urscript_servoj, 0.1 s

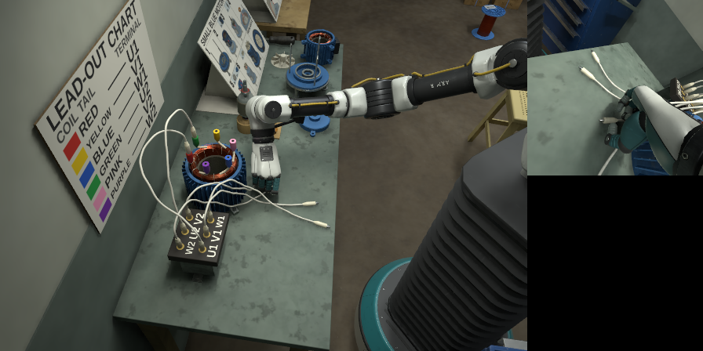R joints 26 45 70 79 -91 -80, 460 -456 18, 5 2 -100, 37 93 3, 13, tips 18 27 107, 17 67 108, 7 43 74, -10 40 66, -21 39 59. Torso joints 337. Base. Camera 834 143 911, -33 -55 -77, -86 51 0
servoj([0.4587, 0.7866, 1.2183, 1.3810, -1.5842, -1.3985])
rq_move(221)
set_thumb([0.018, 0.027, 0.107])
set_index([0.017, 0.067, 0.108])
set_middle([0.007, 0.043, 0.074])
set_ring([-0.010, 0.040, 0.066])
set_little([-0.021, 0.039, 0.059])
set_torso([0.337])
set_base([0.000, 0.000, 0.0000])

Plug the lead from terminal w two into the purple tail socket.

servoj([0.4669, 0.7786, 1.1991, 1.3722, -1.5872, -1.4149])
set_thumb([0.017, 0.027, 0.107])
set_index([0.017, 0.068, 0.108])
set_middle([0.007, 0.044, 0.073])
set_base([0.000, 0.000, -0.0003])
